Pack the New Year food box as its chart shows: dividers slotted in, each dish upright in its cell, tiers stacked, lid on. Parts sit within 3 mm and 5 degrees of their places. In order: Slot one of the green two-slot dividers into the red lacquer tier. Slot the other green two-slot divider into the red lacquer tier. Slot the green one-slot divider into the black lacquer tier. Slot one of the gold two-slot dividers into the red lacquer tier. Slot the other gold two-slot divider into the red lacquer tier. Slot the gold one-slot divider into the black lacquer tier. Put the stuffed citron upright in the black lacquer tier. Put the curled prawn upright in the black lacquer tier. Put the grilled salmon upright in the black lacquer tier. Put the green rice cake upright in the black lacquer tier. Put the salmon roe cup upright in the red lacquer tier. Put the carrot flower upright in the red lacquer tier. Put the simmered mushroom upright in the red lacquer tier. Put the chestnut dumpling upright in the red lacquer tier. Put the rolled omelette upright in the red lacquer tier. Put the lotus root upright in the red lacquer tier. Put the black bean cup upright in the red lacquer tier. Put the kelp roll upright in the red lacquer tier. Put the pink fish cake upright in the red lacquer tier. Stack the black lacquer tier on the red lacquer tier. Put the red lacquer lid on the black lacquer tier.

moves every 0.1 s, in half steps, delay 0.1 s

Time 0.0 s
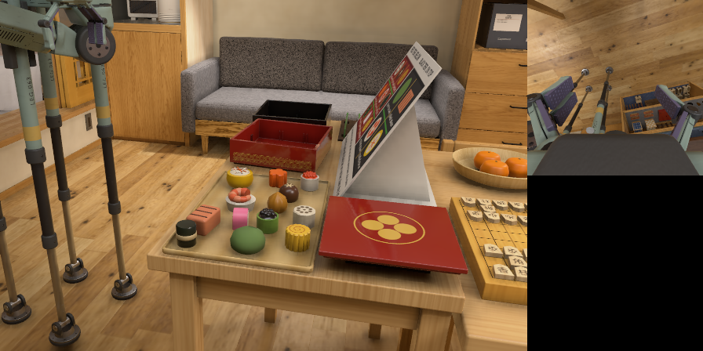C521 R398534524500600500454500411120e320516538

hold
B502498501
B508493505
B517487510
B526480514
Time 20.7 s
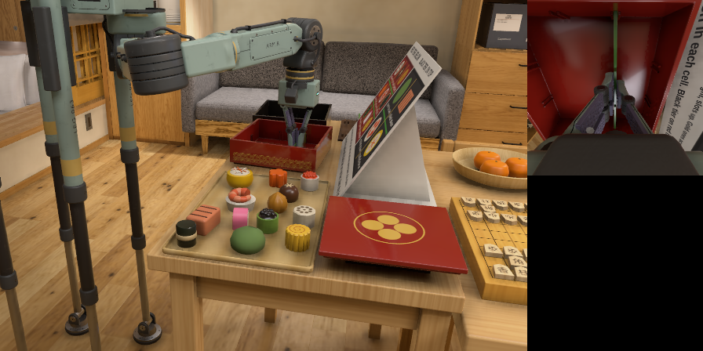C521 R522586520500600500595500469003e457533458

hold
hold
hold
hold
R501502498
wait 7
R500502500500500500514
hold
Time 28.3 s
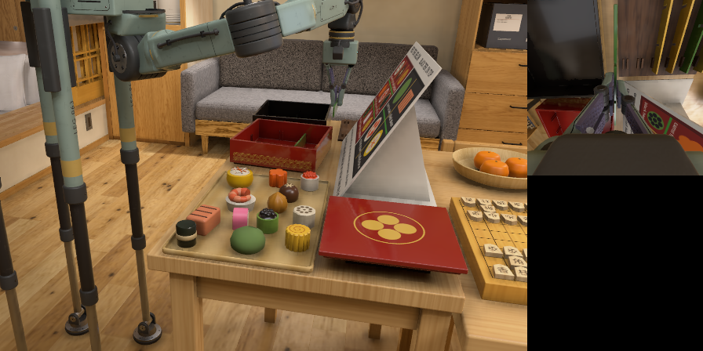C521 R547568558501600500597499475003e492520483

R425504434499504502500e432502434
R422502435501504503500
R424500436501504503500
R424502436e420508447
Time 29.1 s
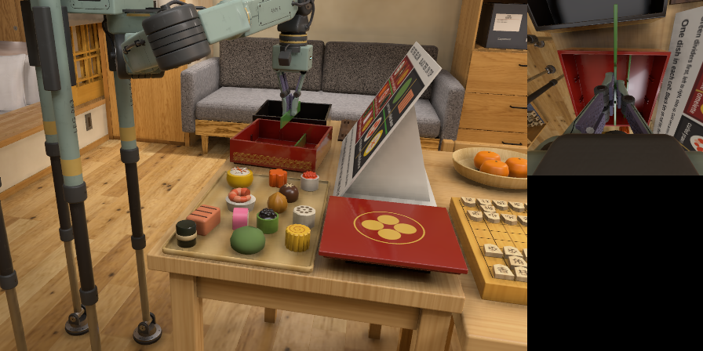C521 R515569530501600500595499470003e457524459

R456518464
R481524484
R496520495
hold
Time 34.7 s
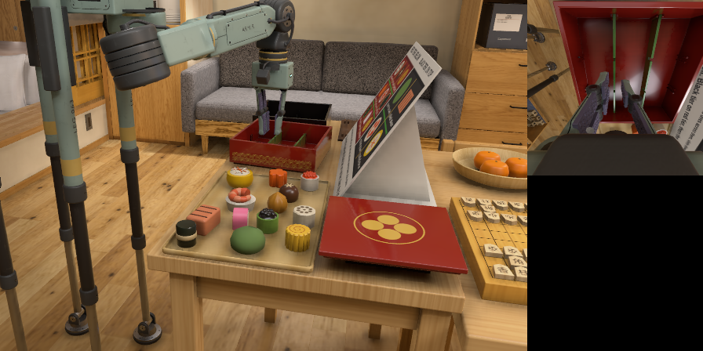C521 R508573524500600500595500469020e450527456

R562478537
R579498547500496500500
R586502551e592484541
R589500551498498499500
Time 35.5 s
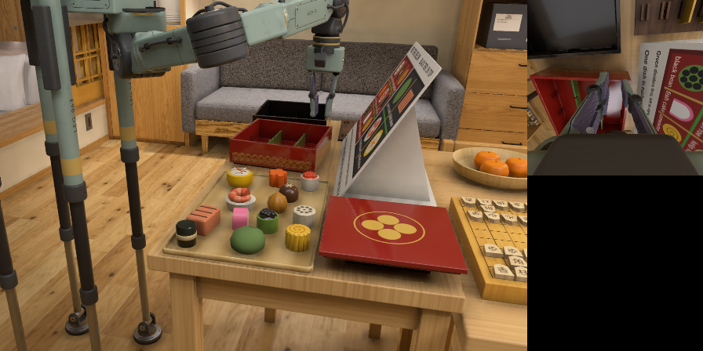C521 R542570543499600500596501473020e484522475

R587504550499496497500
R587502550
R589500551499498497500e560496571
R588500548499498497500
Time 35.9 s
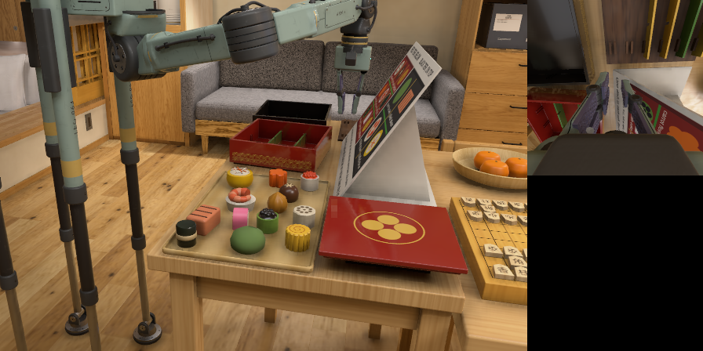C521 R561570554499600500597501475020e499522490

R589500546499496497500
R589504546
R587506545499498497500e543502588
R586504547500498496500
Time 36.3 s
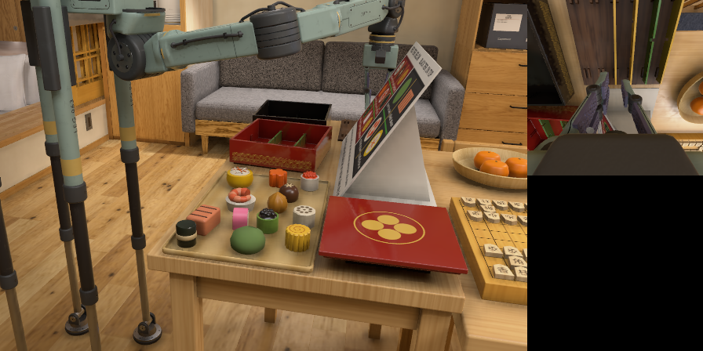C521 R580570564499600500597501478020e510523509

R582506547500496496500
R568524538
R552542526
R529548510499500497500
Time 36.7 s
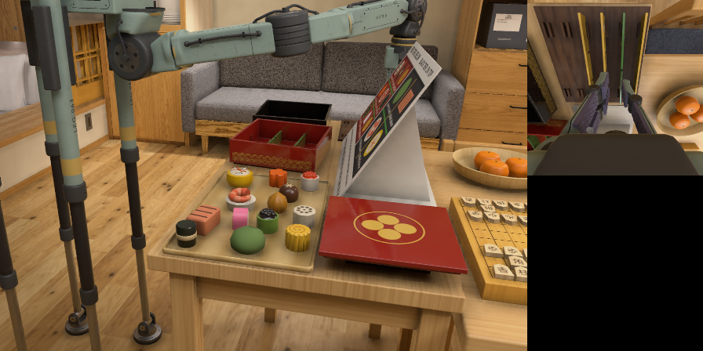C521 R595576572500600500598500479020e516526529

R511546502
R504538498
R499530497
R498526499
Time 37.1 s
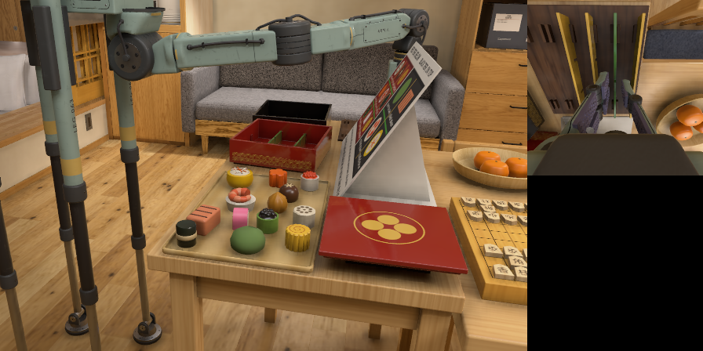C521 R596583572500600500598500479020e517531529

R501524498e500506496
R501516498
hold
hold
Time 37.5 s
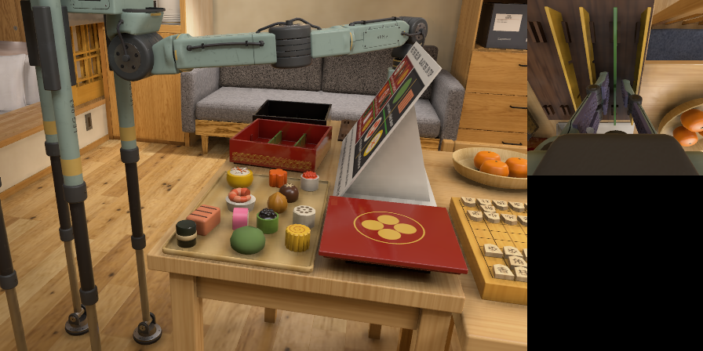C521 R596586572501600500598499479020e517532528

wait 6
R500500500500500500480
hold
hold
hold
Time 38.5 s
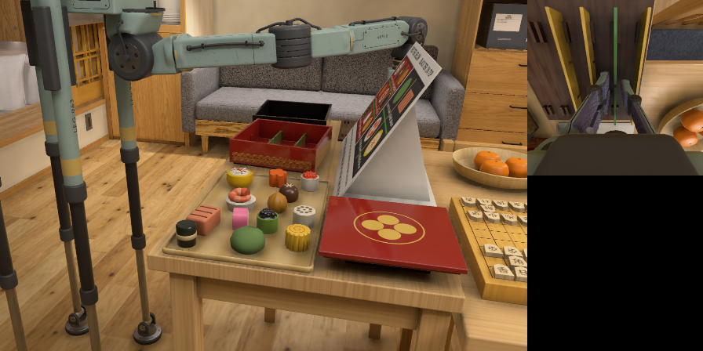C521 R596586572501600500598499479010e517532528

hold
hold
hold
hold
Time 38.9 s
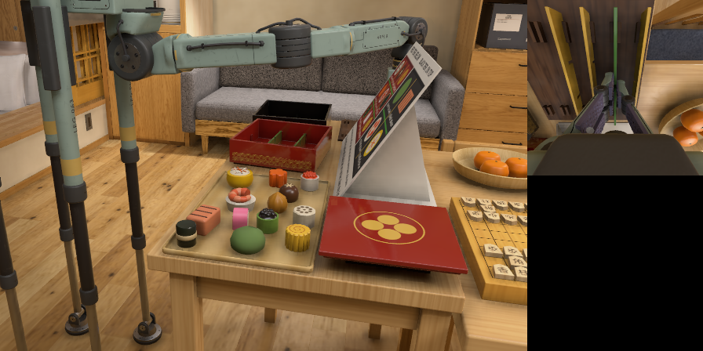C521 R596586572501600500598499479004e517532528

hold
hold
hold
hold
R500478500
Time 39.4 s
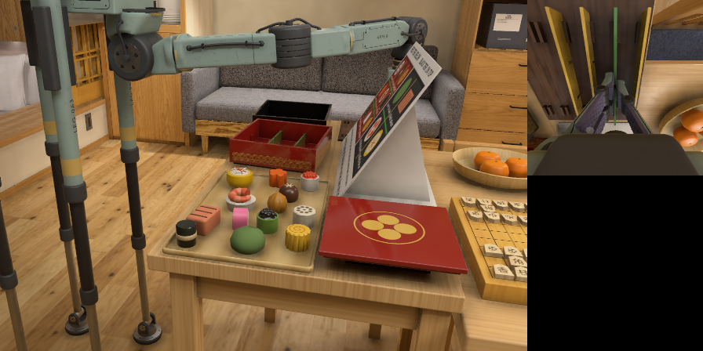C521 R596586572501600500598499479003e517532528

R498454499
R496430500
R488424500
R463446503e488466474
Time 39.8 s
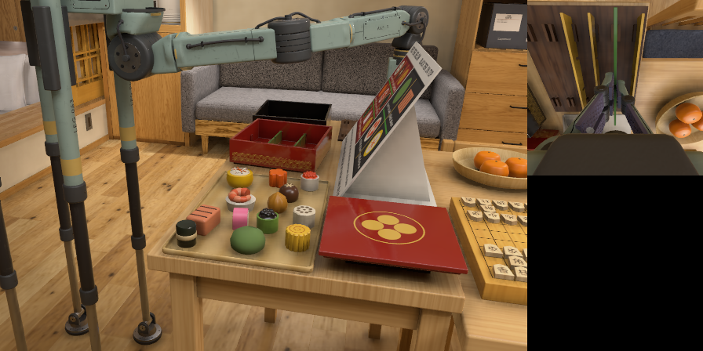C521 R594573572501600500598499479003e516526528

R436474506
R418490505
R413494506501500503500
R409500508e479494438
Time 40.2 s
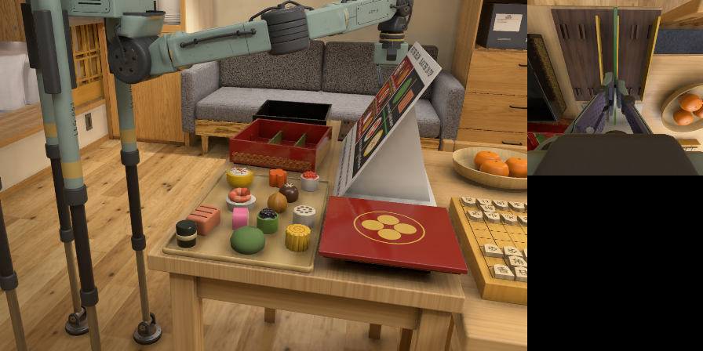C521 R581569573502600500598498479003e511522514

R409502508
R406502509e477494449
R408504510
R406502509e479494462
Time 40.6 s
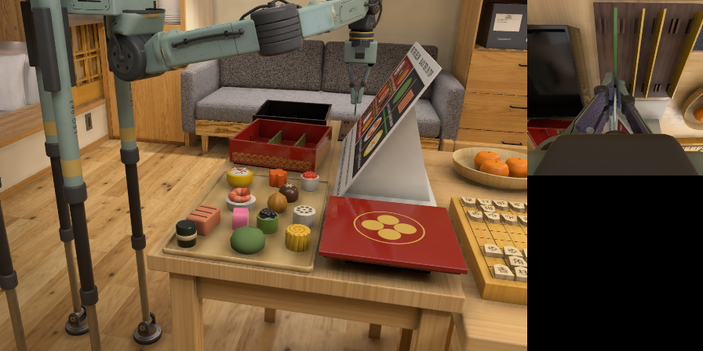C521 R561569575502600500598498479003e506521502

R406502509
R408500510e481494470
R405500511
R409500508e483494478
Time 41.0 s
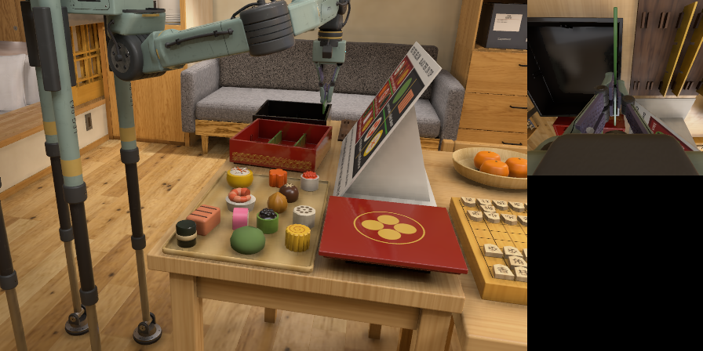C521 R541569577502600500598498479003e502519495

R413506509
R438512507501498503500
R466516503
R486514501
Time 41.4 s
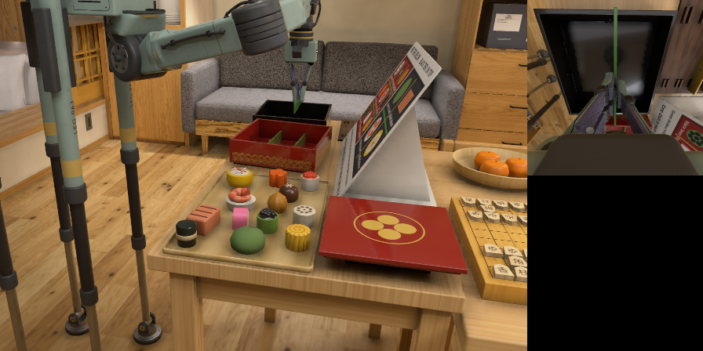C521 R525571579501600500598499480003e500520492

hold
hold
hold
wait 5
R501500503502502501500
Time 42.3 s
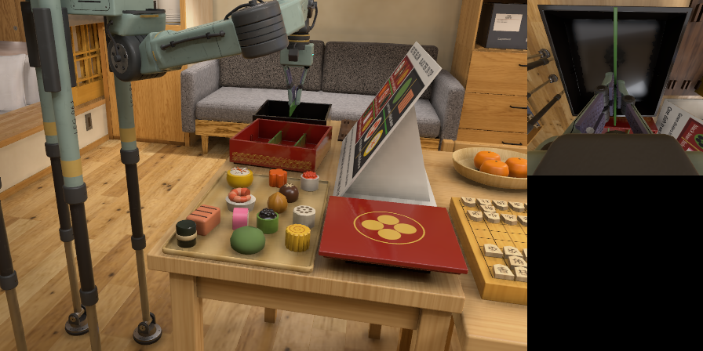C521 R524572579500600500598500480003e500520492

R501502503
R501502503500502500500
R500502500
R500506500e500494500
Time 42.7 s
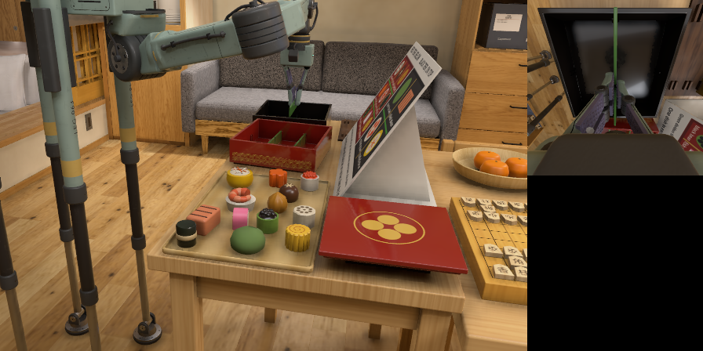C521 R524573579500600500598500479003e500521492

R500512500
R499516502
R499518502
R500518500
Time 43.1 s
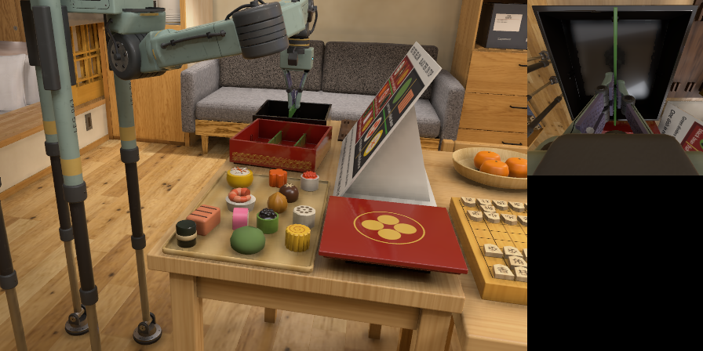C521 R524576579500600500598500479003e500521492

R500516500
R500510500
hold
hold
